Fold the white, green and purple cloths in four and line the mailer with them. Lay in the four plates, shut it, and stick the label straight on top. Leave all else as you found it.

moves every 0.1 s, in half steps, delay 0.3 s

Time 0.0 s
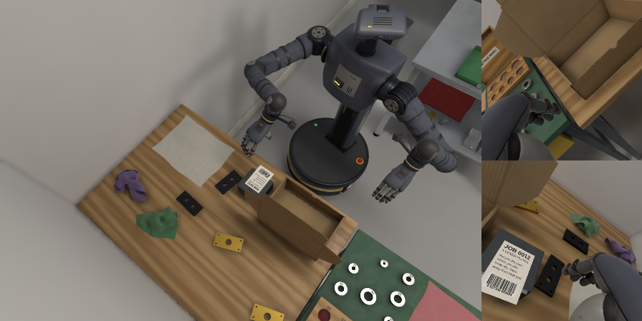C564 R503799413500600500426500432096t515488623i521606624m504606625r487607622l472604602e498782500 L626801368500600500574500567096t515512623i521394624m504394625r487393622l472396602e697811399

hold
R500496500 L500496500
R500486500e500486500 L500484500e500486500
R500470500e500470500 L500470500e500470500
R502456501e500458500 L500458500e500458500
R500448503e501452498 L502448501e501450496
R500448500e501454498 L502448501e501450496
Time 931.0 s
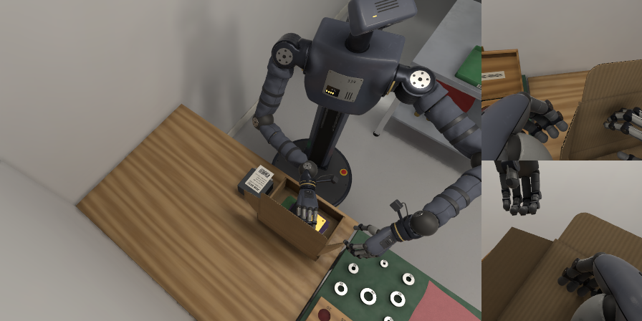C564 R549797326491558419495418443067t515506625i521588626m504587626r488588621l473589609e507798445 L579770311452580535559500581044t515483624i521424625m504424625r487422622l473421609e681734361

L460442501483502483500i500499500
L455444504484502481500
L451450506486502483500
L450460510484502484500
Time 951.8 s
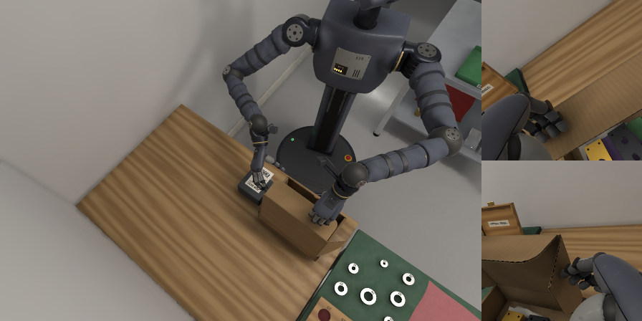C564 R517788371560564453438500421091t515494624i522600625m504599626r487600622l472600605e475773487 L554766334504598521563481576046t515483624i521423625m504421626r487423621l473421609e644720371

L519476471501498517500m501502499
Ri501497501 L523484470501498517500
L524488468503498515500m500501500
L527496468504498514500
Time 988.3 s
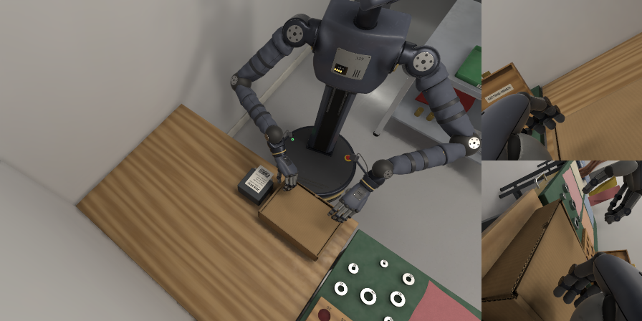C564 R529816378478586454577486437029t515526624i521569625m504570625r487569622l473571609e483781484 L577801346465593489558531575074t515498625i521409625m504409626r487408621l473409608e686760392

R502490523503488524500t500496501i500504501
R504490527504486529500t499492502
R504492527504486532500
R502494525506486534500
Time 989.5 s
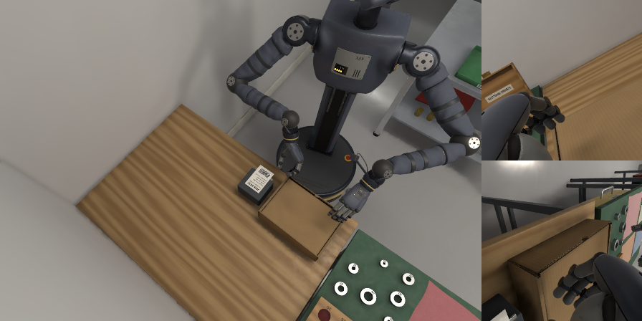C564 R529810392445567450583539460026t515527624i521567625m504568625r487568622l473570609e480776478 L577801346465593489558531575074t515498625i521409625m504409626r487408621l473409608e686760392

R500508521503490524500
R500510521503490524500
R498510521504488527500
R498508521504488527500
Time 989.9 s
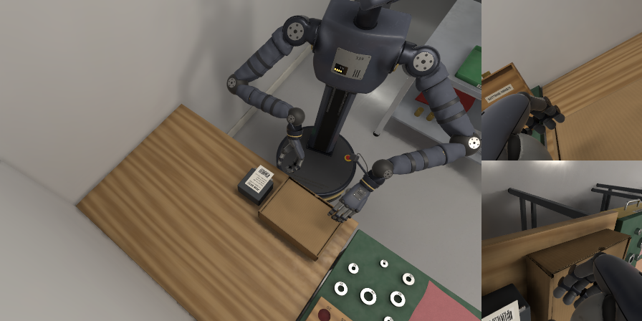C564 R529811397437557446577556469026t515527624i521567625m504568625r487568622l473570609e480776476 L577801346465593489558531575074t515498625i521409625m504409626r487408621l473409608e686760392

R498510521504488527500
R496512520505488525500
R496512517503490524500
R496512515502490525500
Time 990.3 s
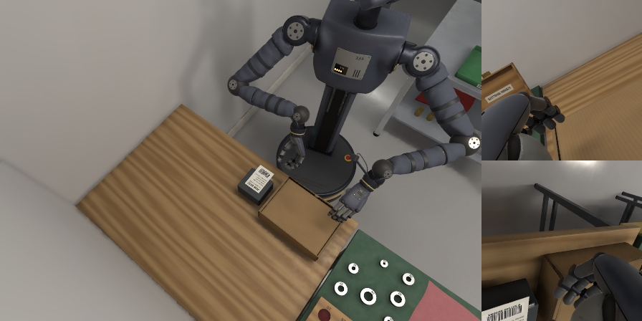C564 R529812401432546442567571477026t515527624i521567625m504568625r487568622l473570609e481776475 L577801346465593489558531575074t515498625i521409625m504409626r487408621l473409608e686760392

R493514515504488527500
R491512514505488525500
R490512512503490524500
R488512511502490525500
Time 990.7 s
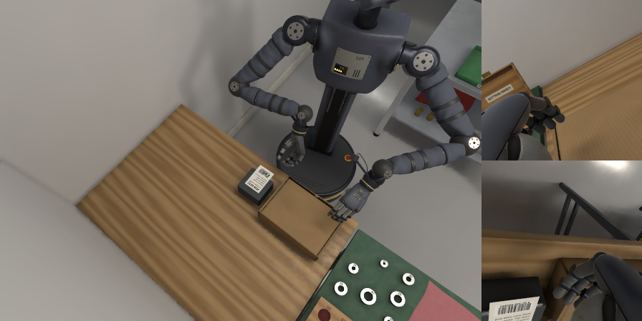C564 R527815405430534437554583484026t515527624i521567625m504568625r487568622l473570609e482777475 L577801346465593489558531575074t515498625i521409625m504409626r487408621l473409608e686760392

R488514511504488527500
R487516510504488527500
R486520507504488527500
R485520503503488524500
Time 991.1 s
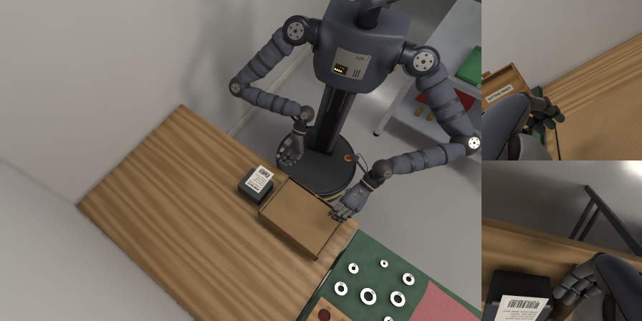C564 R525817407430522432538592491026t515527624i521567625m504568625r487568622l473570609e482777474 L577801346465593489558531575074t515498625i521409625m504409626r487408621l473409608e686760392

R483520501503490524500
R482522500504490527500
R484524500505488525500
R484522500503488521500
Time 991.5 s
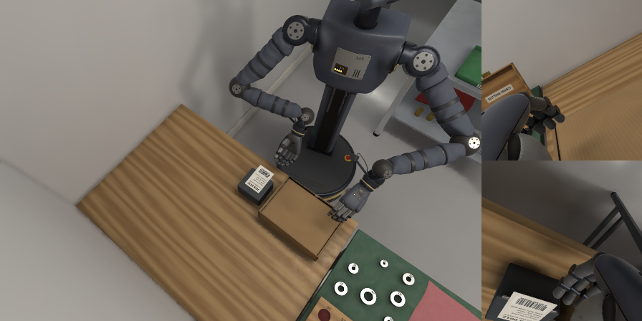C564 R522821408433511426521598496026t515527624i521567625m504568625r487568622l473570609e482777474 L577801346465593489558531575074t515498625i521409625m504409626r487408621l473409608e686760392

R487516500501492517500
R492512501501496511500
R497506500
hold
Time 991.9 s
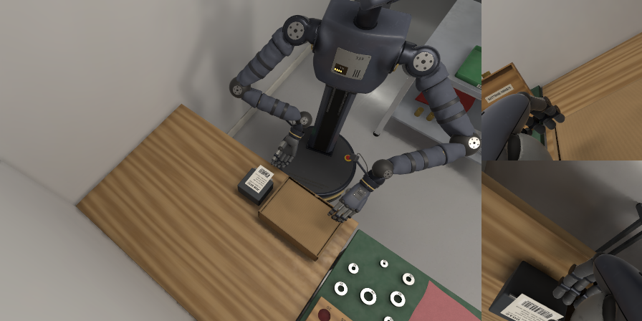C564 R519825408438502421503600500026t515527624i521567625m504568625r487568622l473570609e483777474 L577801346465593489558531575074t515498625i521409625m504409626r487408621l473409608e686760392

hold
hold
R498500496
R495504490
R490506484
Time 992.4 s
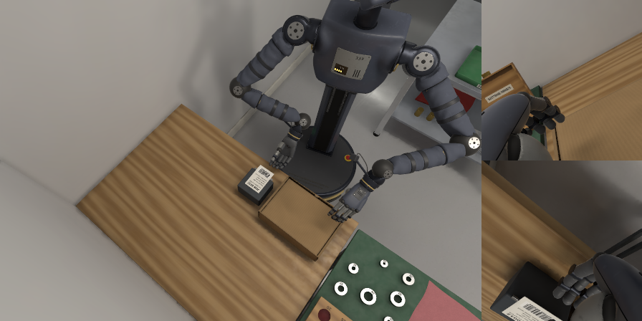C564 R518826408439500421500600500026t515527624i521567625m504568625r487568622l473570609e483778474 L577801346465593489558531575074t515498625i521409625m504409626r487408621l473409608e686760392

R487508478
R484508476
R482506475
R482502475
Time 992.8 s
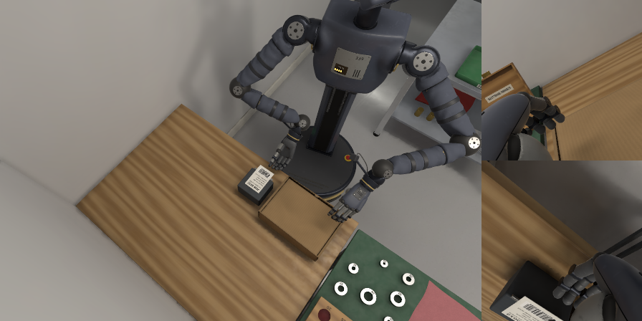C564 R517827405439500421500600500026t515527624i521567625m504568625r487568622l473570609e483777473 L577801346465593489558531575074t515498625i521409625m504409626r487408621l473409608e686760392

R482500477
R486500483e496490489
R492500488
hold
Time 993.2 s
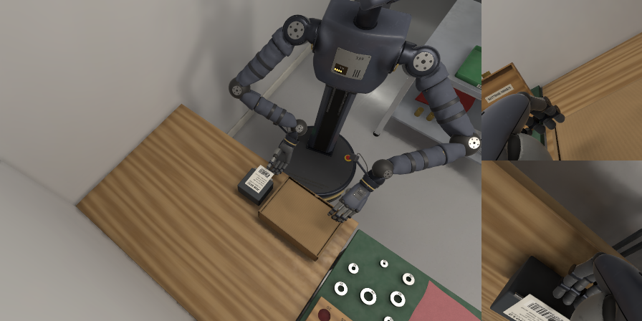C564 R513828399439500421500600500026t515527624i521567625m504568625r487568622l473570609e482776472 L577801346465593489558531575074t515498625i521409625m504409626r487408621l473409608e686760392

hold
hold
Rt500505500i500495500m500495500r500495500l500495500
hold
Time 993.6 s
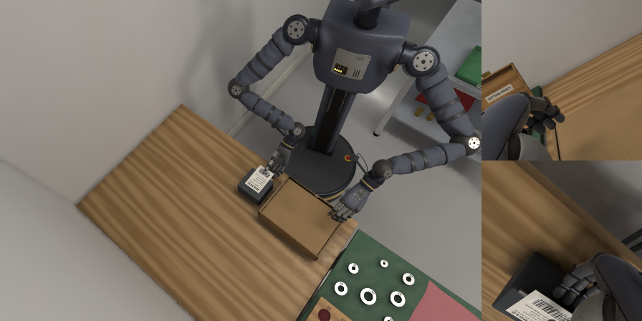C564 R511828397439500421500600500026t515527624i521567625m504568625r487568622l473570609e481774470 L577801346465593489558531575074t515498625i521409625m504409626r487408621l473409608e686760392

Ri500495500m500495500r500494500l500495500
Rt500503500i500495500m500495500r500494500l500495500
Rt500503500i500495500m500495500r500494500l500495500
Rt500503500i500495500m500495500r500494500l500495500
Rt500504500i500494500m500495500r500494500l500495500
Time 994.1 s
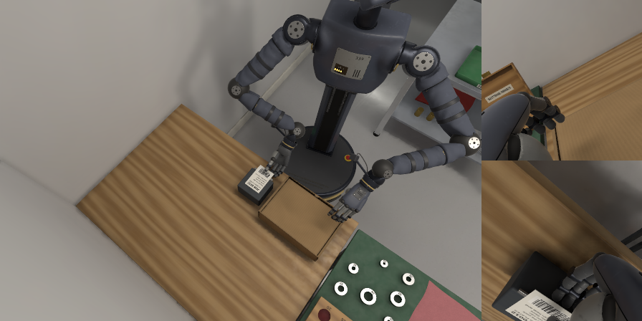C564 R511828397439500421500600500016t515531624i521562625m504562625r487562622l473564609e481775470 L577801346465593489558531575074t515498625i521409625m504409626r487408621l473409608e686760392

Rt500504500i500494500m500495500r500494500l500495500
Rt500504500i500494500m500495500l500495500
Rt500504501m500496500l500496500
Rt500504500
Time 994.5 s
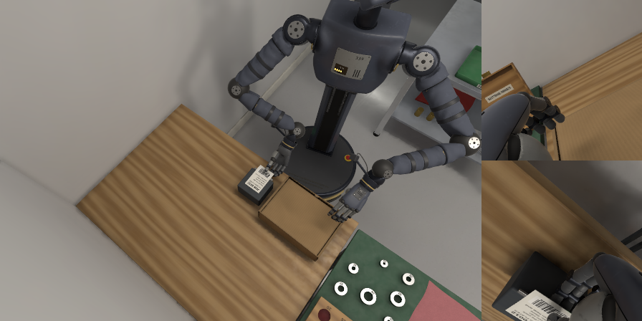C564 R511828397439500421500600500005t515535624i521555626m504556625r487554622l473558609e481775470 L577801346465593489558531575074t515498625i521409625m504409626r487408621l473409608e686760392

Rt500503499i500496499m500499499r500496500l500495500
Rt501509496i499493497m500498498
Rt501515494i499489496m500496498
Rt502517493i499489495
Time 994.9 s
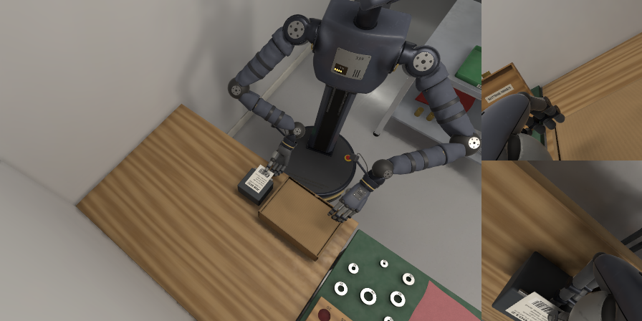C564 R511828397439500421500600500000t515538625i521552626m504552626r487551622l473553609e481775470 L577801346465593489558531575074t515498625i521409625m504409626r487408621l473409608e686760392

Ri499489496
Ri498488495m501496498
Rm501495498
hold
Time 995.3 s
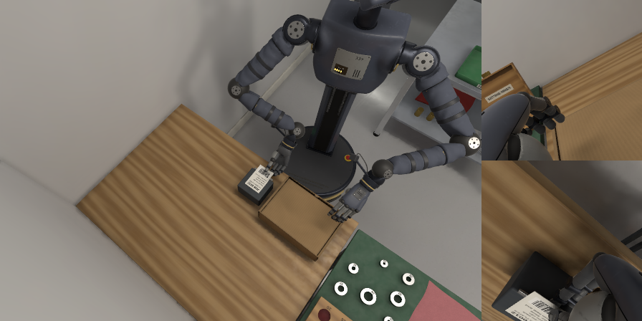C564 R511828397439500421500600500000t515540624i522551626m503551625r487547622l473549609e481774470 L577801346465593489558531575074t515498625i521409625m504409626r487408621l473409608e686760392

hold
hold
hold
hold
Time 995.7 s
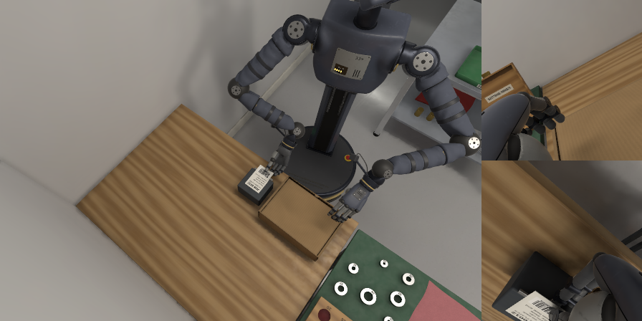C564 R511828397439500421500600500000t515540624i521550626m504551625r487547622l473549609e481774470 L577801346465593489558531575074t515498625i521409625m504409626r487408621l473409608e686760392

hold
R502496501501500498500
R502490501505500497500
R500488500508500494500
R498488499508500494500
R498488499508500494500
R500488497508500494500
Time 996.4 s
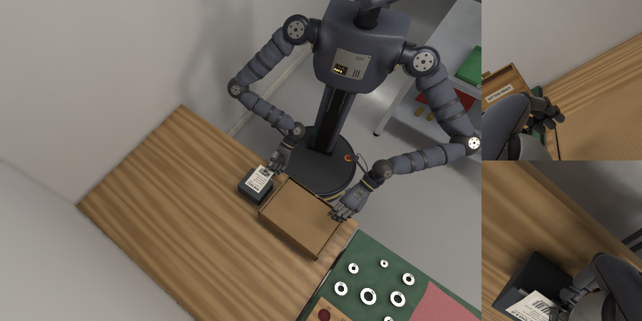C564 R511827397439503421502600503000t515540624i521550626m504551625r487547622l473549609e480773470 L577801346465593489558531575074t515498625i521409625m504409626r487408621l473409608e686760392

R498488496508500494500
R498488496510500495500
R498488496510500495500
R498488496508500494500
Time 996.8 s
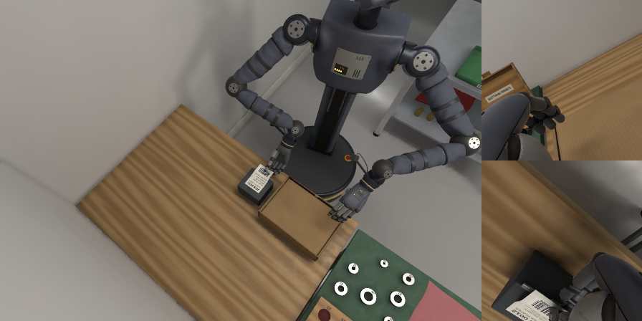C564 R511825397440511421507599509000t515540624i521550625m504551625r487547622l473549609e478771470 L577801346465593489558531575074t515498625i521409625m504409626r487408621l473409608e686760392

R498488496508502494500
R498488499508500494500
R498488499508500494500
R500488497508500494500
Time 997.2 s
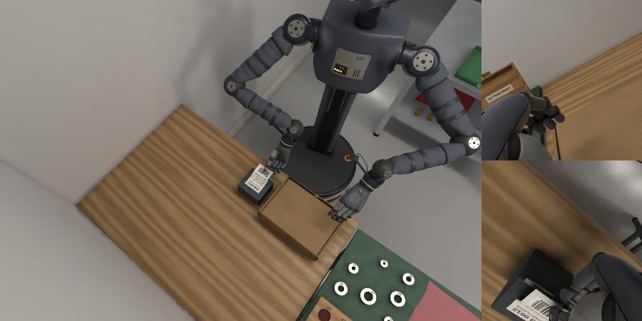C564 R510823396440519422511598515000t515540624i521550626m504551625r487547622l473549609e477768469 L577801346465593489558531575074t515498625i521409625m504409626r487408621l473409608e686760392

R498490499507500495500
hold
hold
hold
